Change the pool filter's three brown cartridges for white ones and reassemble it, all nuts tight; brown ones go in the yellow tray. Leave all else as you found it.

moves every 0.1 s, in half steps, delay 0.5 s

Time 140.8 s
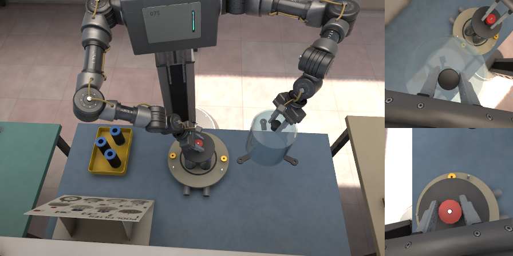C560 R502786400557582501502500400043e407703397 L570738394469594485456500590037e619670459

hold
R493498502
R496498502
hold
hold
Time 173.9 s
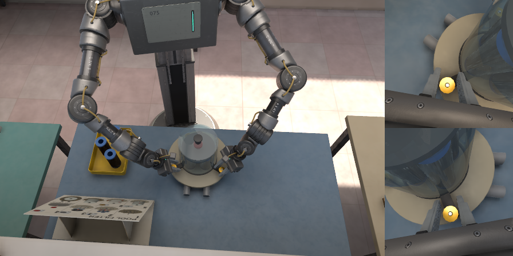C560 R476814388555582516527500404033e393719404 L522815379446582479463500593034e589723438

R529504515 L472502480
R520508511 L489504488
L500504500
hold
hold
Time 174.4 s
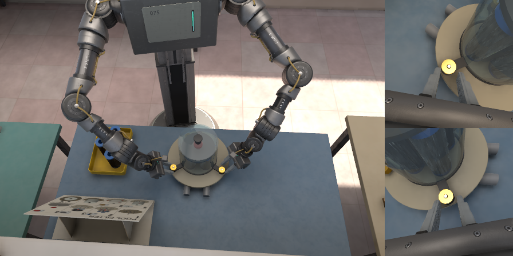C560 R468814384555582516527500404032e390718404 L529815384447582479462500593032e595722442

R498500499500500500468 L498500499500500500467
L498500499
L500500500
hold
hold
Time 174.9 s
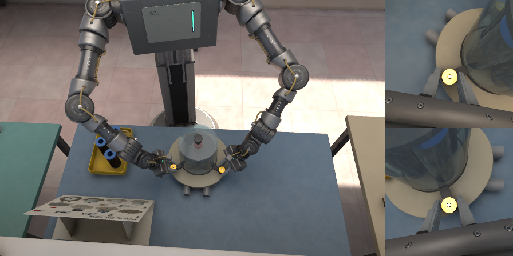C560 R472815386555582516527500404032e392719404 L525815382447582479463500593032e591723440

hold
R501498498500516500500 L503498500500516500500
R501500498500534500500 L502500501500532500500
R501500498500546500500 L502500501498544499500
R500500497500548500500 L502500501498546499500
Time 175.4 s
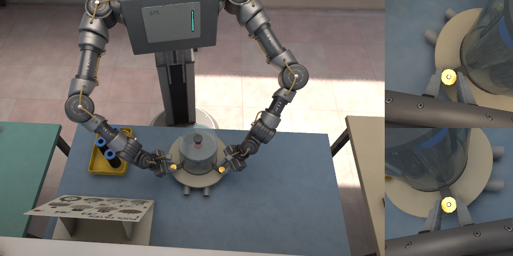C560 R472815386555582516527500404027e392719404 L525815382447582479463500593027e591723440

R500500497500546500500 L500500500498548499500
R500500497500544500500 L500500500498546499500
R498500499501530498500 L500500500498530499500
L500500500498514499500
hold
R500500500502502501500 L501500498500502500500
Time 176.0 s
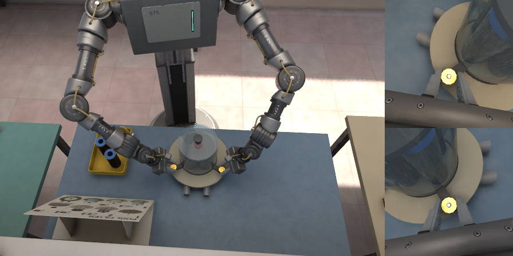C560 R472815386557582502504499400028e386722407 L525815382443582491485500599028e586720435

hold
hold
hold
R498500499500518500500 L500500500500516500500
R500500497500534500500e491510508 L500500500500534500500
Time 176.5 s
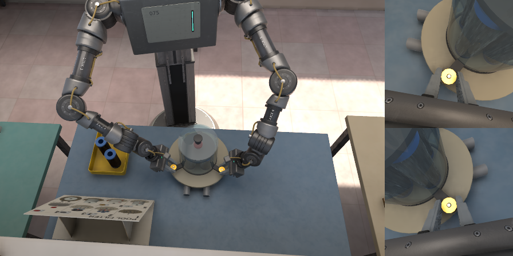C560 R472815386557582491484500401028e382726410 L525815382443582503506500600028e579718429

R500498497500544500500 L499500502500544500500
R498498499500544500500 L499500502498546499500
R498498499500544500500 L499500502498544499500
R498498499500540500500 L499500502498540499500
R500498500501528498500 L499500502498530499500
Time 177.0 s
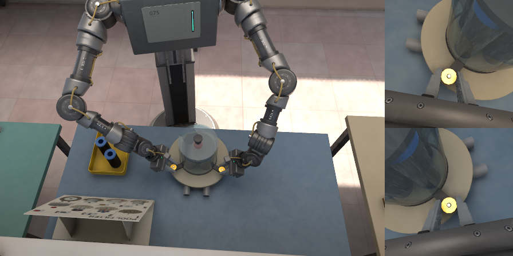C560 R472815386556582489481500402028e382726410 L525815382443582505509500600028e578718429

hold
hold
hold
L500500500500506500500
hold
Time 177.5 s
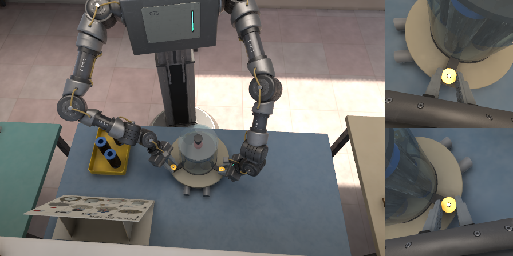C560 R472815385549582470448499414026e381730413 L525815383448582524542500591026e560717422

hold
R502498501500504500500
hold
hold
R502498501500504500515 L500500500498504499514
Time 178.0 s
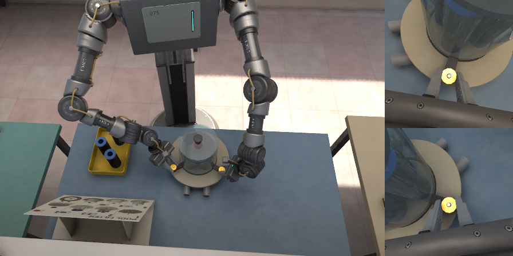C560 R472815385547582468444500417026e381731414 L525815383449582527547500589026e557718421

R502498501500504500510 L500500500498504499510
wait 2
R497498500 L499496502
R496478502 L503478500
R491456505500500500506 L508458496500500500512
R472446513 L519442489500494500500
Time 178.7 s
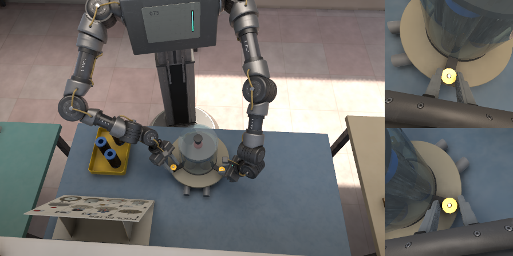C560 R472815385547582467443500418036e381731414 L525815383449582527547500588027e557718421

R453456524500502500500 L529440480498488499524
R454470550 L545434467498478496500
R470484579500504500500 L556432456498470493500
R499494600502504501500 L567432452498464490500
R528498605500504500500 L567434452498464493500
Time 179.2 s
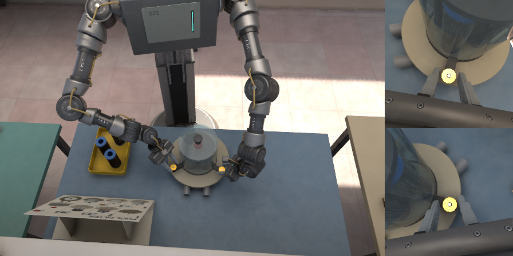C560 R472811386547582467442500418039e379729413 L526811382450582528549500587036e559714420

R551500606500504500500 L560444458498470493500
R561502603500504500500e562548503 L545458467498476496500
R571500591500504500500e584548498 L524478483
R578500581500504500500
R573498562
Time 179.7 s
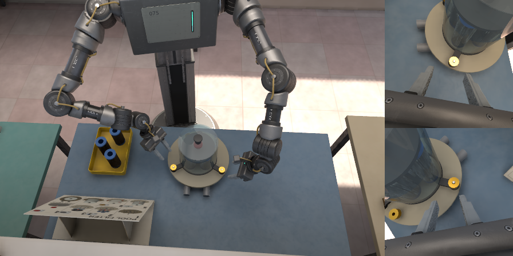C560 R464804402546582466440500420042e370730418 L538794373450585515528500596060e575699421

R560498543500502500500 L500500500
R534500522
hold
hold
hold
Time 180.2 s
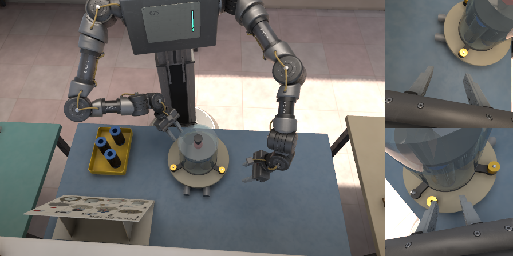C560 R478804423545582464438500422042e384740418 L546787368450586507514500599060e578695422

hold
hold
hold
R500502500
hold
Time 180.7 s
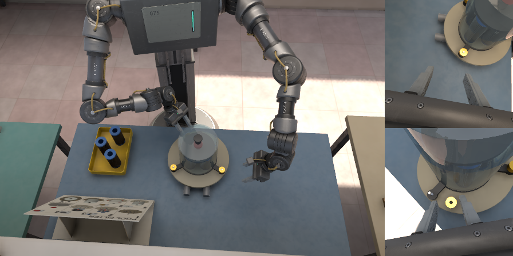C560 R486804429544582463437500422042e395745419 L546787367450586507514500599060e578695422

hold
hold
R504526498
R507552495
R508566491
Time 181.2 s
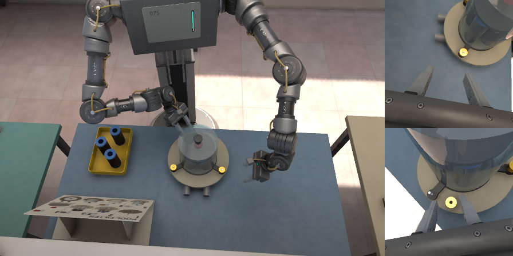C560 R486804429544582464437500422042e394744419 L546787367450586507514500599060e578695422

R508558491
R505538494
hold
hold
R500500500500500500494
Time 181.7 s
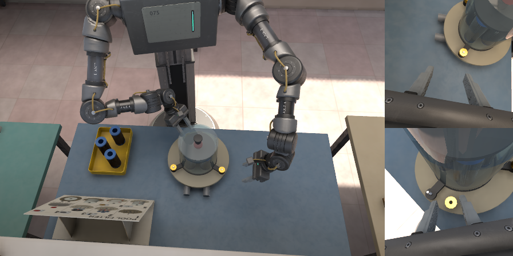C560 R487811428544582464437500422042e395744419 L546787368450586507514500599060e578695422

hold
hold
hold
R500500500500500500464
hold
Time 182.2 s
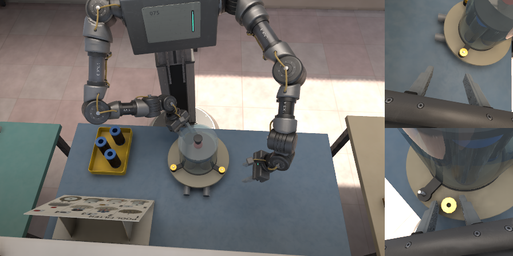C560 R488817427544582464437500422042e397744419 L546787367450586507514500599060e578695422

hold
hold
R502496501
R509480505500504500500
R524460509500510500500
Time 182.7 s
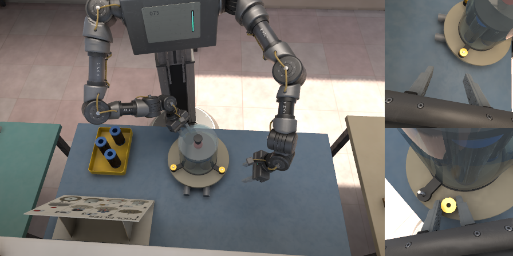C560 R488817427544582464437500422027e397745419 L546787367450586507514500599060e578695422

R550450515500518500500
R566454517500524500500
R561478516500522500500
R542500511500516500500
R522508505
R507504501500504500500
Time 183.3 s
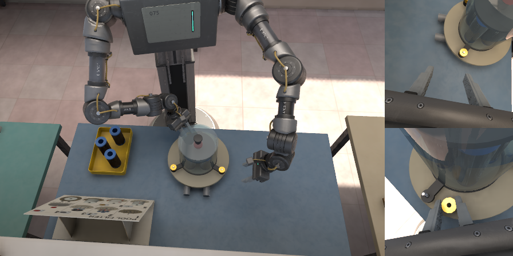C560 R490813428543582463435500424026e398746420 L546787367450586507514500599060e578695422

hold
hold
hold
hold
R504502501
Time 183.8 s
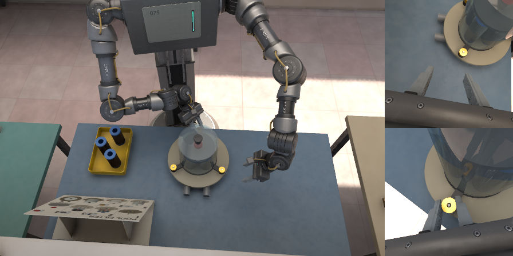C560 R502809431538582457425500434026e410757430 L546787368450586507514500599060e578695422

R507504503
R505508504
R500508503
R498510499
R498510499
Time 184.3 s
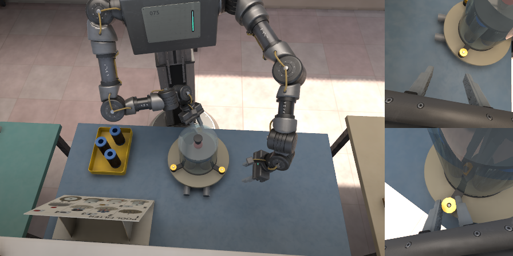C560 R502809431537582457424500435026e410757431 L546787368450586507514500599060e578695422

R499510502
R500504500
hold
hold
hold
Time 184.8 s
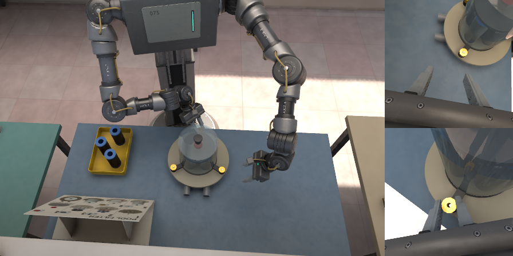C560 R503811431537582456424500435026e412756429 L546787368450586507514500599060e578695422

R502508501
R502518501500500500514
R500516500500500500506
hold
hold
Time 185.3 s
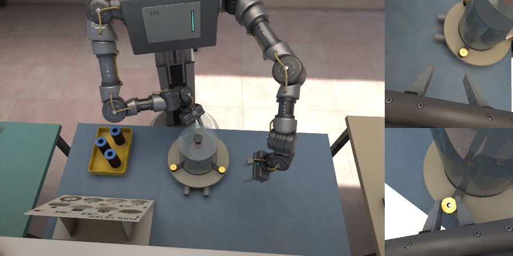C560 R503812431537582457424500435026e412755428 L546787368450586507514500599060e578695422

R498500506
R491500521500498500500
R484500533
R476500520500496500500
R480500499
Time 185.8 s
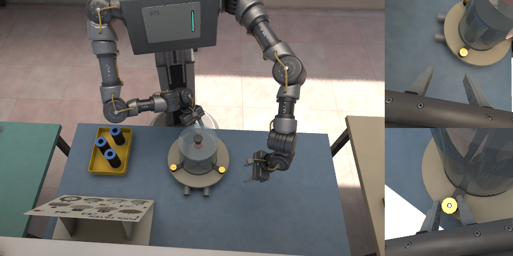C560 R503814431537582457424500435032e414753426 L546787367450586507514500599060e578695422

R506500464
R536500449500498500500
R545500460500498500500
R532500492
R495500532500498500500
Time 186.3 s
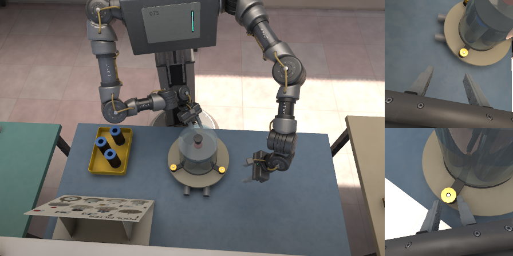C560 R499814434538582457425500433032e412751424 L546787367450586507514500599060e578695422

R463498552
R455498540498496499500
R470498509
R506500467500496500500
R539502449
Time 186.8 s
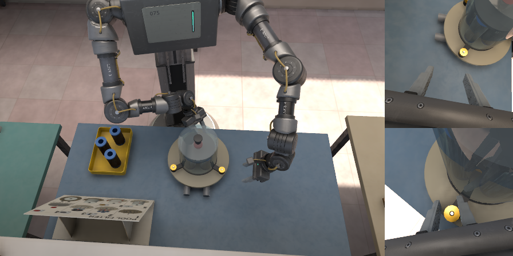C560 R506815429539582458426500432033e415752425 L546787367450586507514500599060e578695422

R545500460
R529500493500500500500
R492500535500498500500
R461498551
R453500539500496500500
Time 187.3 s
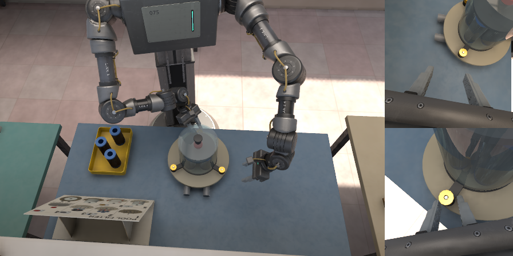C560 R501814432541582459429500430033e412749422 L546787368450586507514500599060e578695422

R472500506
R508500465500496500500
R540500450
R547500464
R531500494500500500500
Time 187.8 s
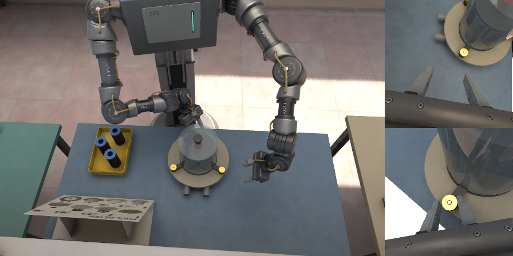C560 R501815434540582459429500429033e414750423 L546787367450586507514500599060e578695422

R492500535500498500500
R458498549500496500500
R451498538
R469498506
R508500468500498500500
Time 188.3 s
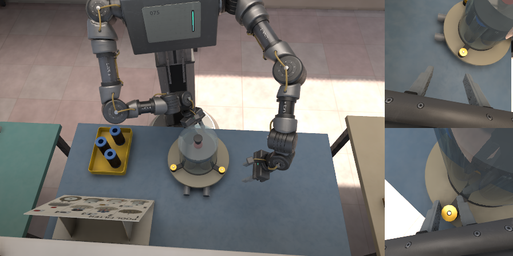C560 R506815429542582461431500427032e416748421 L546787367450586507514500599060e578695422

R542502451
R549500462500498500500
R531500494
R492500535500498500500
R457500550
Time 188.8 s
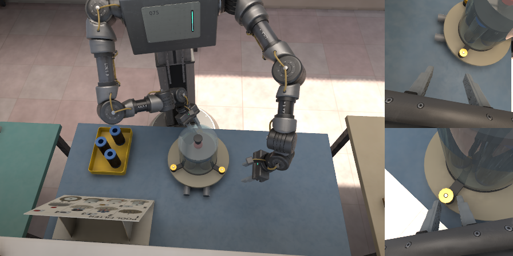C560 R499814433542582462433500426033e412747420 L546787368450586507514500599060e578695422

R450500537500496500500
R469498506
R511498468500496500500
R545500454
R550500463
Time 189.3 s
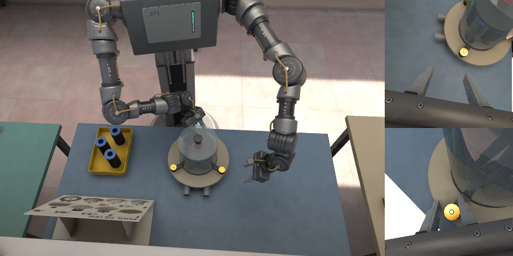C560 R502815432543582462434500425033e414747420 L546787367450586507514500599060e578695422

R531500494500500500500
R498500519
R472498521
R469500516
hold
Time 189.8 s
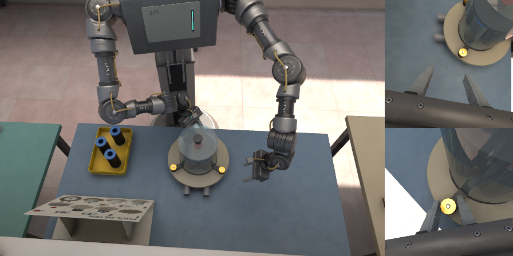C560 R504814429544582464436500423032e414744418 L546787368450586507514500599060e578695422

hold
hold
hold
hold
hold
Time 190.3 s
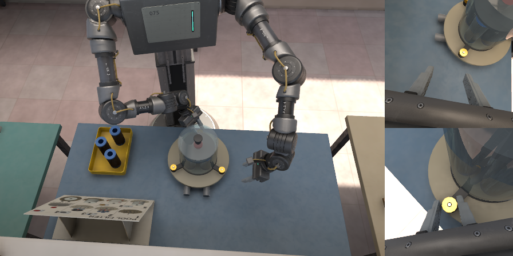C560 R502814432545582464437500423032e414745418 L546787368450586507514500599060e578695422

hold
hold
hold
R489500517
R479498529
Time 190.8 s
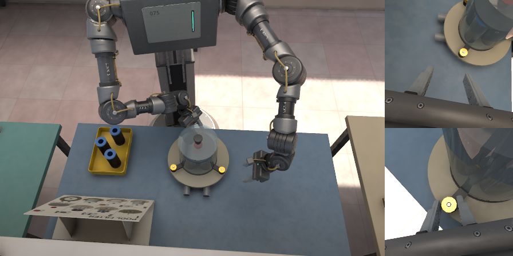C560 R502815431544582464437500423032e414745418 L546787368450586507514500599060e578695422

R473498517
R482498491
R515500463
R546502452
R550504466
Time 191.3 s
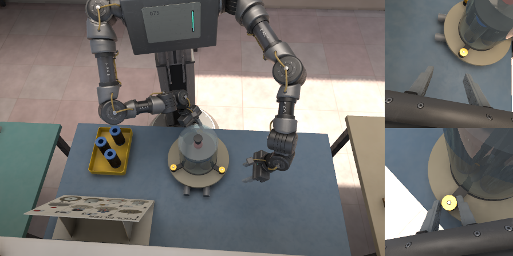C560 R501815434544582464437500423032e413745418 L546787367450586507514500599060e578695422

R529504495
R489502532
R455498546
R448496535
R468496502
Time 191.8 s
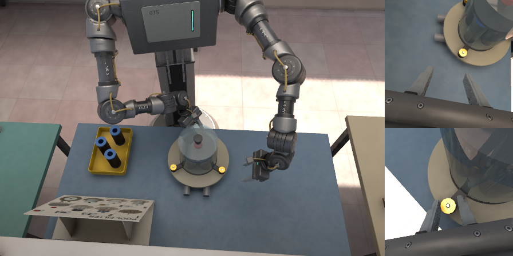C560 R504814429545582464437501422033e413744417 L546787368450586507514500599060e578695422

R509498466
R545502454
R552504465
R529506495
R488502534
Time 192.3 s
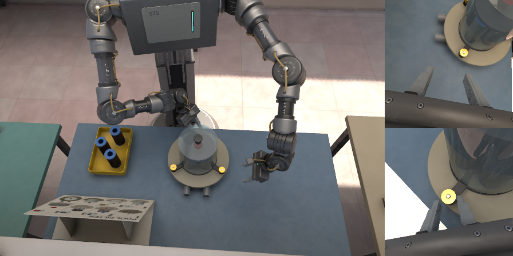C560 R499814434545582464437500423032e413744418 L546787367450586507514500599060e578696422

R454498548
R445498536
R464498507
R507500469
R544502456
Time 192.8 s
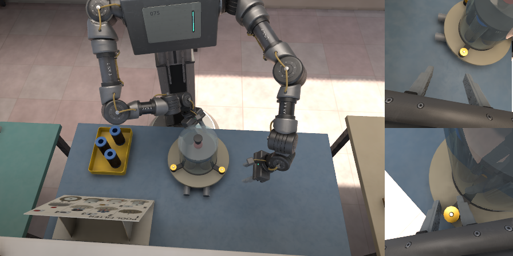C560 R506815430544582464436500423033e416745418 L547787367450586507514500599060e578696422

R549504468
R528506497
R490502531
R457498547
R448500535
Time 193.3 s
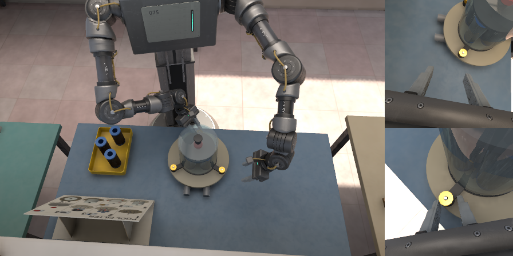C560 R502814431545582465437501422033e414743417 L546787368450586507514500599060e578695422

R463498511
R497498487
R526500480502498501500
R531504484500486500500
R519506489500472500500
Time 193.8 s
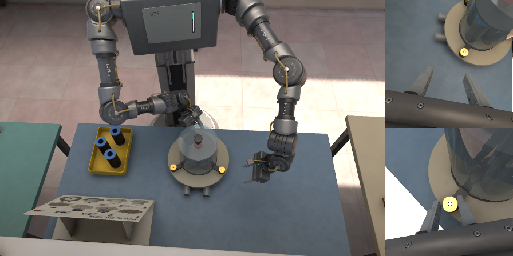C560 R500815434545582463437500423032e414743417 L546787367450586507514500599060e578696422

R504502498500462500500
R500500503500464500500
R499500502500476500500
hold
hold
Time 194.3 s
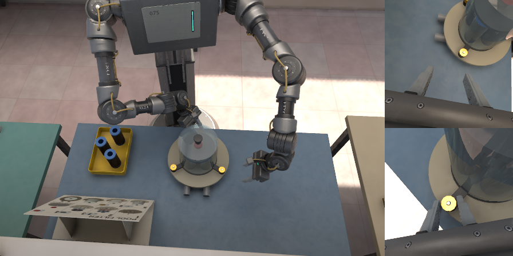C560 R502815431546582466441500419032e414743416 L546787367450586507514500599060e578695422

R500500500500498500468
hold
hold
hold
hold
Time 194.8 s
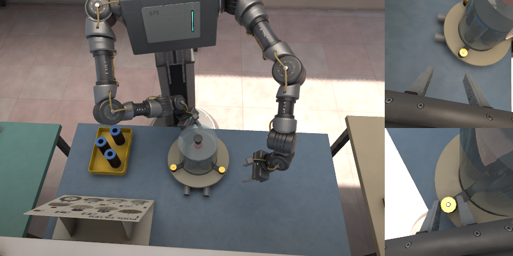C560 R503815431552582476459500409032e413736411 L546787367450586507514500599060e578695422

hold
R498500499500516500500
R500500497500530500500
R498500496500540500500
R498500496500542500500
R498500496500544500500
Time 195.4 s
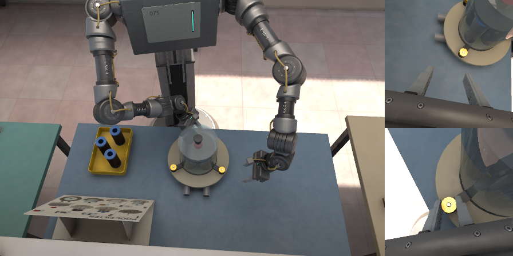C560 R503815431552582477459500409027e413735411 L546787368450586507514500599060e578695422

R498500496500542500500
R500500497500532500500
hold
hold
hold
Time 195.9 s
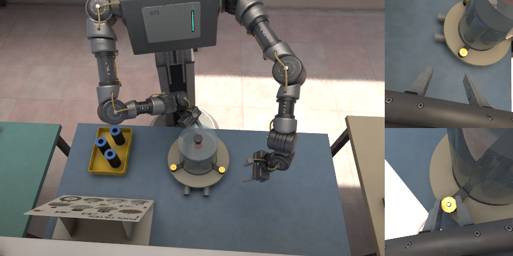C560 R502815431545582465439500420026e415741415 L546787368450586507514500599060e578695422

R498500499500518500500
R497500497500532500500
R497500497500542500500
R497502497500542500500
R497502497500542500500
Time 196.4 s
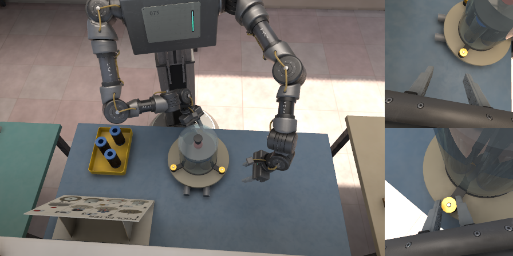C560 R502815431539582458427500431027e416748421 L546787368450586507514500599060e578695422

R497502497500540500500
R496502499500526500500
hold
R498502499500502500500
hold
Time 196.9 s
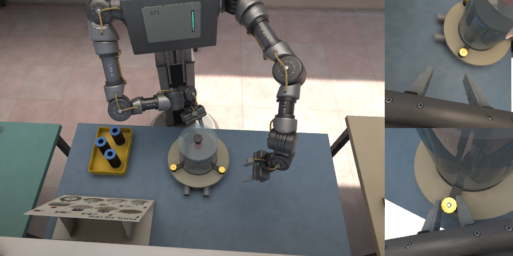C560 R502815431525582449411500455028e418759433 L546787368450586507514500599060e578695422

hold
R498502499500500500514
R498502499500500500509
hold
hold
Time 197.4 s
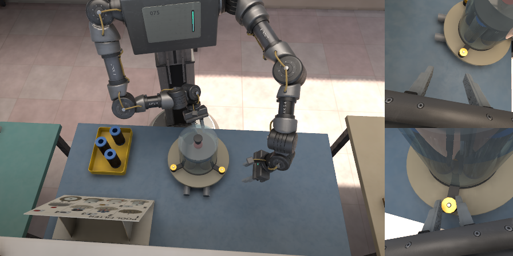C560 R502815431519582446406500466027e420761437 L546787368450586507514500599060e578696422

R501486506
R498464509
R490452510500494500512
R480452509500486500500
R477466507500484500500
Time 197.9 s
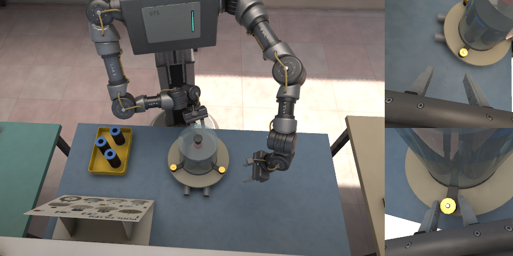C560 R502815430519582446406500467036e419761437 L546787367450586507514500599060e578696422

R486482504500490500500e482508516
R496496502e503508515
Re512508517
R497500500499496502512e505510517
R479496501500484500500e474508510
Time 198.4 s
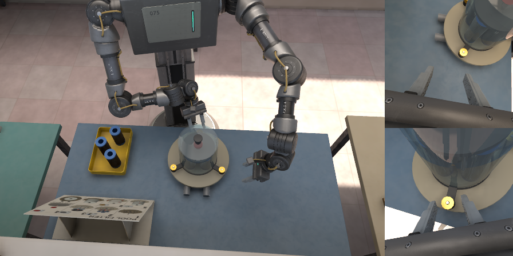C560 R499807432522582448408500461048e415764441 L546787368450586507514500599060e578695422

R460492501502470501500e442502502
R446490500502460501500e419498501
R444486496502458501500e417498510
R440482488502460501500e425510535
R435478478502460501500e442516553
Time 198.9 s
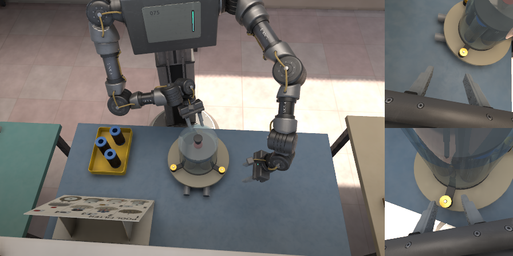C560 R497805432526582449411500455052e413767445 L547787368450586507514500599060e578696422

R424476470502460504500e436490503
R413476458502462504500e408444441
R407472446502472504500e385406404
R405470436503482503500e380394413
R407466430503494503500e397402440
